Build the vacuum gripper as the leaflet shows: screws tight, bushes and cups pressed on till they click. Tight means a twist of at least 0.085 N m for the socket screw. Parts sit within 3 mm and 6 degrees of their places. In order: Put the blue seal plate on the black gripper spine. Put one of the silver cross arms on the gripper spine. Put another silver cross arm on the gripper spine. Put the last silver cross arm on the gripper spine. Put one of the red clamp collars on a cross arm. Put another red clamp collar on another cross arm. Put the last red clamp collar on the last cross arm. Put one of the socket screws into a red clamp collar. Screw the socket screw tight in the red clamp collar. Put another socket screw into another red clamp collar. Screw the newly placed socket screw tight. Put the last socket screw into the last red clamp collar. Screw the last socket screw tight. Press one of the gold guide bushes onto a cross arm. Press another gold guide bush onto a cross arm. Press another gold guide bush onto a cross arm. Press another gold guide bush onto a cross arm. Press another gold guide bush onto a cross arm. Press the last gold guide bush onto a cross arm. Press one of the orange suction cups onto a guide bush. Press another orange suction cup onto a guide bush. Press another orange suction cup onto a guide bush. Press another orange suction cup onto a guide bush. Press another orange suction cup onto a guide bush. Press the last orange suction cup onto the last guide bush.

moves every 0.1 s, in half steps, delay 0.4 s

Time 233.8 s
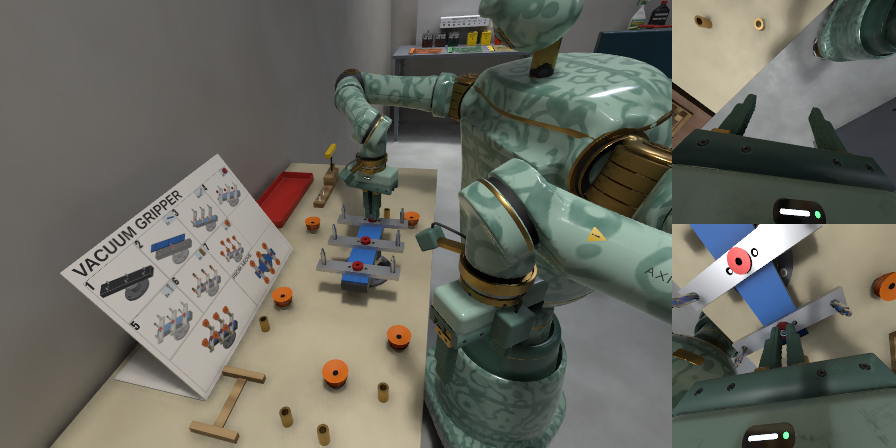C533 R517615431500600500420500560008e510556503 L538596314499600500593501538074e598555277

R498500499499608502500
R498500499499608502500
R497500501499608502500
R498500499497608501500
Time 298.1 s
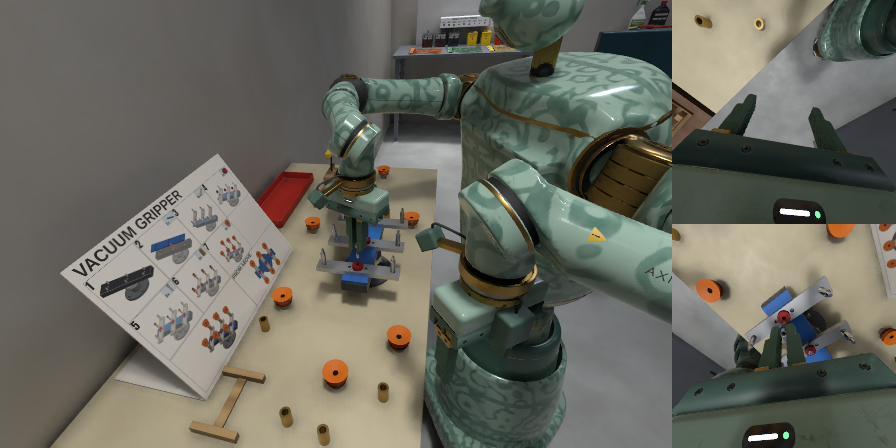C533 R507605387499600500421499561009e506550460 L538596314499600500593501538074e598555277

R502514501
R502518501
R500518500
R500514500
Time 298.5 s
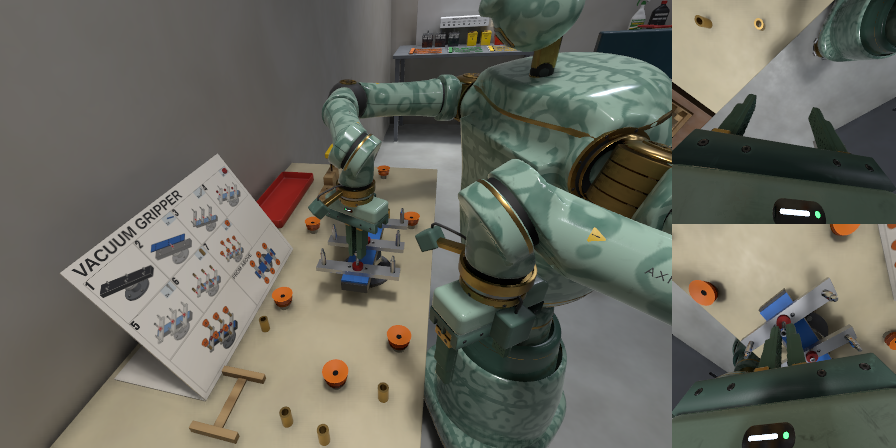C533 R506609387499600500421499561009e506552460 L538596314499600500593501538074e598555277

R502512501
R502512501500506500500
R502506501500544500500
R502502501500584500500e499526497
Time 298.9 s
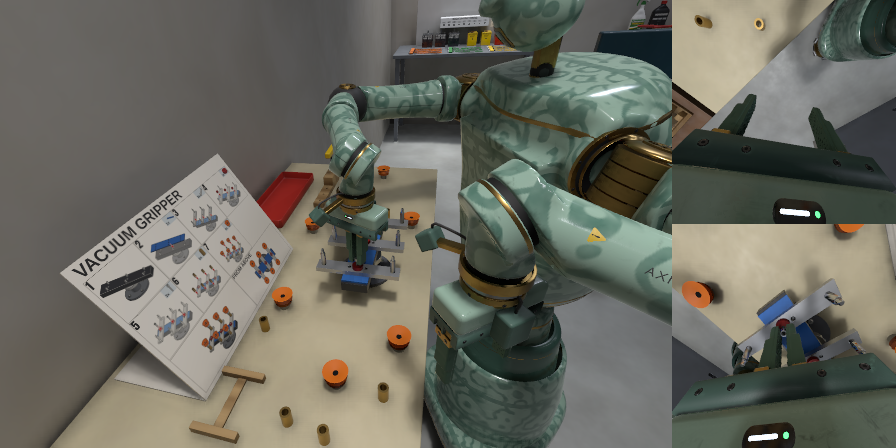C533 R506613387499600500421499561009e506555460 L538596314499600500593501538074e598555277

R502502501498600499500
R502502501498604499500
R502502501498604499500
R502502501499604502500
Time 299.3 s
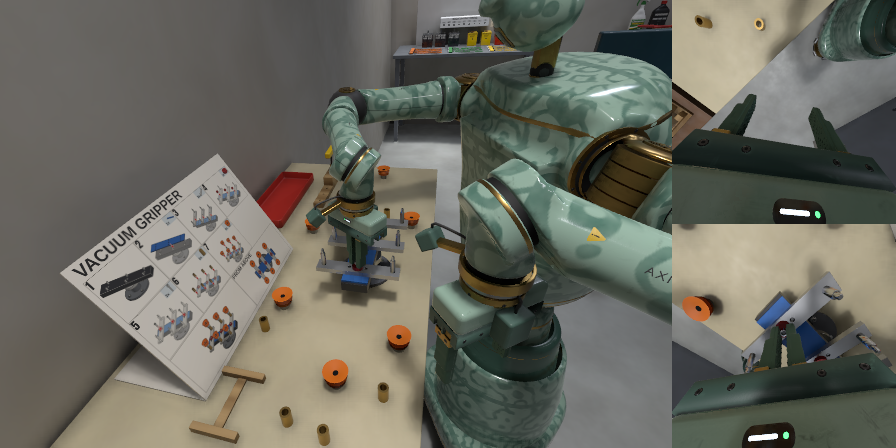C533 R506615387499600500437499578009e506557460 L538596314499600500593501538074e598555277

R502502501499606502500
R504504501498606499500
R503504503498604499500e504536500
R503504503498604499500
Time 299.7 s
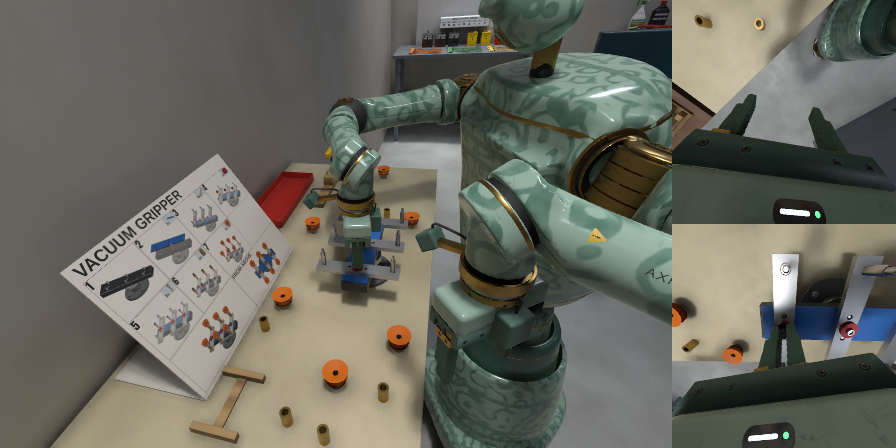C533 R506615387499600500510500599009e505562460 L538596314499600500593501538074e598555277

R503504503498606499500e503520499
R503504503498604499500
R505504504500604500500
R505504504500598500500
